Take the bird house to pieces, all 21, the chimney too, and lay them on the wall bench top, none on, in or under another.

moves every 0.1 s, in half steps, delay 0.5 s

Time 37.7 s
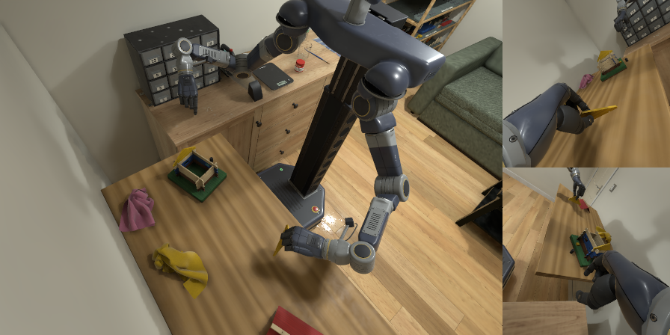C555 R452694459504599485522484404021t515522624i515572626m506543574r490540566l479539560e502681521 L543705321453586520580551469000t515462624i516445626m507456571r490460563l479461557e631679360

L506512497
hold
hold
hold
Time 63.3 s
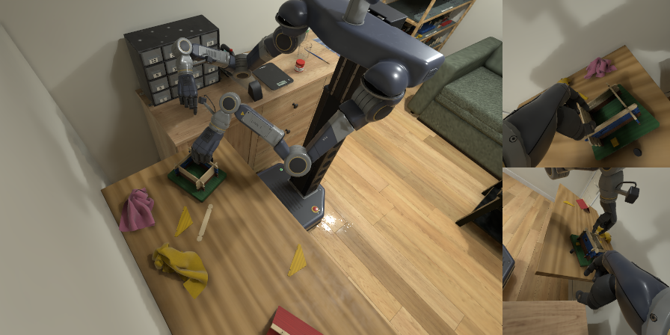C555 R452694459504599485522484404021t515522624i515572626m506543574r490540566l479539560e502681521 L466693394495600498561505579014t515474624i515433626m507456574r490460566l479461559e552677383

hold
hold
hold
hold
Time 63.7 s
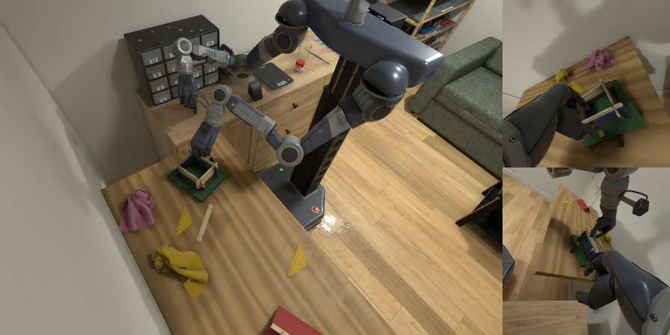C555 R452694459504599485522484404021t515522624i515572626m506543574r490540566l479539560e502681521 L466695401500600500552500586014t515474624i515433626m507456574r490460566l479461559e545673390

L504500497
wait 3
L503506499t500496500i501507500
L503516499
L503520499t500496500i501507499
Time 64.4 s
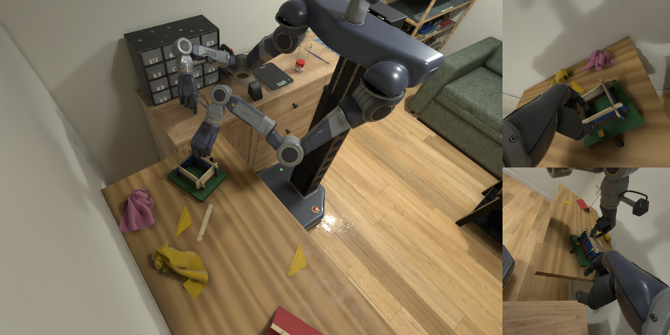C555 R452694459504599485522484404021t515522624i515572626m506543574r490540566l479539560e502681521 L466695400500600500552500586014t515474624i515433626m507456574r490460566l479461559e545673390

L503518499t499496500i500507499
L503512499t499496500i500506500
L503508499t500496500
L503504499t500496500i500505500
Lt500496500i501505499
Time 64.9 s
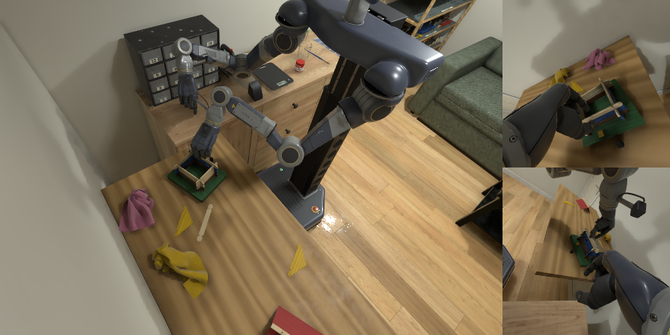C555 R452694459504599485522484404021t515522624i515572626m506543574r490540566l479539560e502681521 L466697400500600500552500586010t515471624i516438626m507456574r490460566l479461559e546673390

Lt500496500
Lt500495500i500502500
Lt500497499i500503499
Lm500500498r500499498l500500499
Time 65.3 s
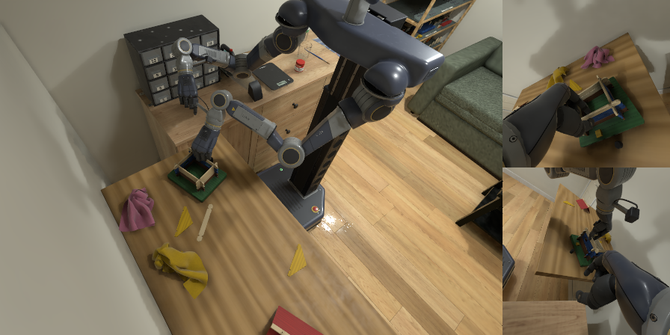C555 R452694459504599485522484404021t515522624i515572626m506543574r490540566l479539560e502681521 L466701400500600500552500585002t515467624i516444626m507456574r490460566l479461559e547675390

L503496499l500500498
L503490499m500500497
L503484499
L503482499
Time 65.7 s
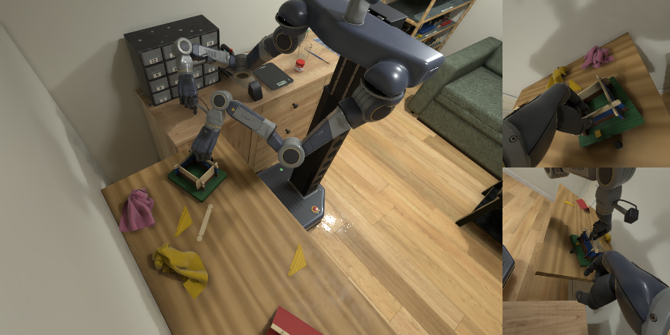C555 R452694459504599485522484404021t515522624i515572626m506543574r490540566l479539560e502681521 L466701400500600500552500586000t515464625i517447626m507456574r490460566l479461559e547675390

L503478499t501498499r500500499l501500499
L503478499
L504486500
hold
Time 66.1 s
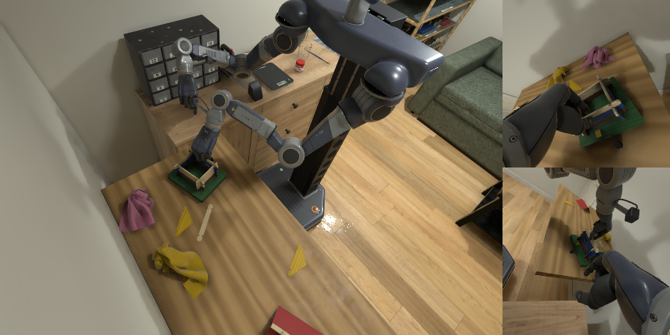C555 R452694459504599485522484404021t515522624i515572626m506543574r490540566l479539560e502681521 L466700400500600500552500586000t515464624i517448625m507456572r490459564l478461558e547674390

L503498499
hold
L504498497500502500500
L506496488497514505500
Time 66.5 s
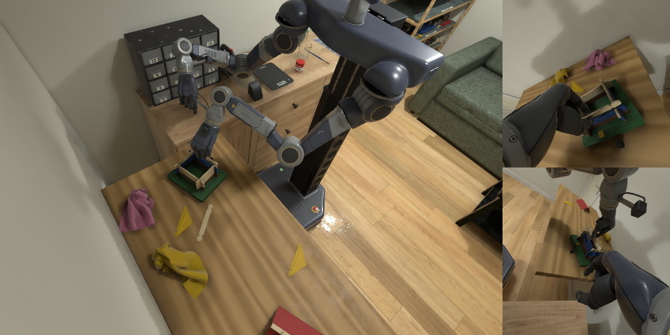C555 R452694459504599485522484404021t515522624i515572626m506543574r490540566l479539560e502681521 L466696400500600500552500586000t515464624i517448625m507456571r491459563l479461557e546673390

L509492473496526512500
L514492451494530515500
L519492433494530515500
L522498423494532515500e572536449
L523504417494532515500e579534453
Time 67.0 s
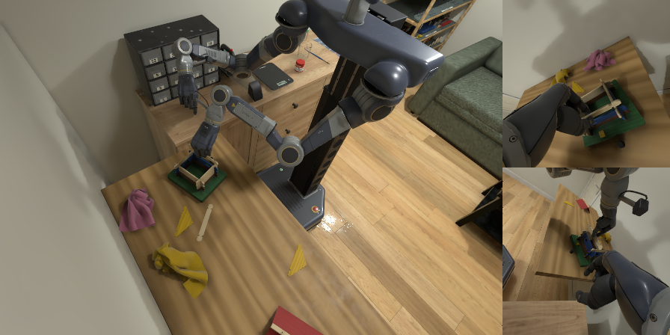C555 R452694459504599485522484404021t515522624i515572626m506543574r490540566l479539560e502681521 L466695400500600500552500585000t515464624i517448625m507456571r491459563l479461556e546673390

L522508414494532515500
L522510414494532515500
L522512414494532515500
L522512414494530515500
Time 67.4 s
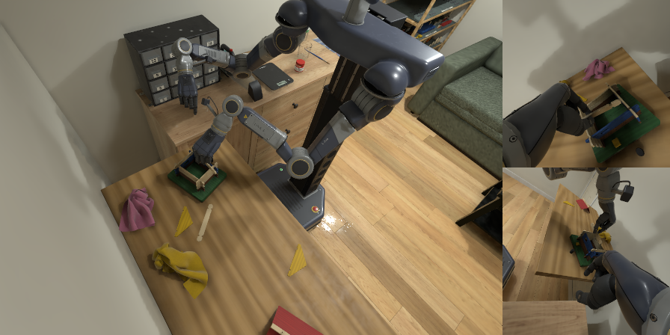C555 R452694459504599485522484404021t515522624i515572626m506543574r490540566l479539560e502681521 L468694390490599497569509572000t515464624i517448625m507456571r491459563l479461556e556680381

L521514416494530515500
L521520416495532513500
L521528421494532515500
L520540427494532515500
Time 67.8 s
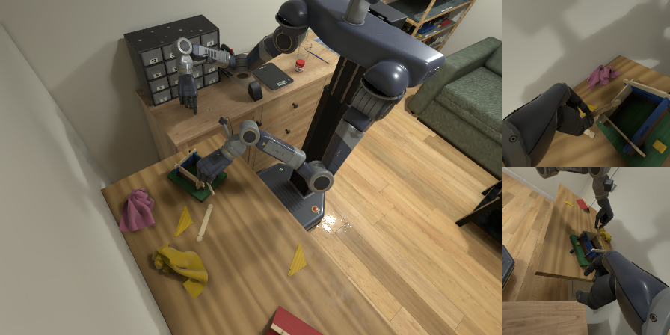C555 R452694459504599485522484404021t515522624i515572626m506543574r490540566l479539560e502681521 L472695371478597497583521552000t515464624i517448625m507456571r491459563l479461556e574688373

L516558439494532515500
L513566453494532515500
L509566469494532515500
L507558483494530515500
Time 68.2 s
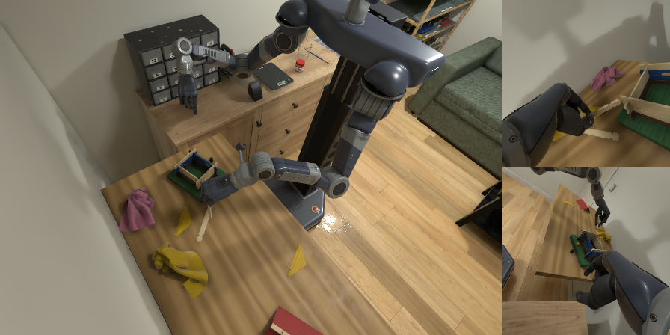C555 R452694459504599485522484404021t515522624i515572626m506543574r490540566l479539560e502681521 L475699353467594500590531530000t515464624i517448625m507456571r491459563l479461556e587691370

L504540493496522512500
L503524499496514507500
L502510501
hold
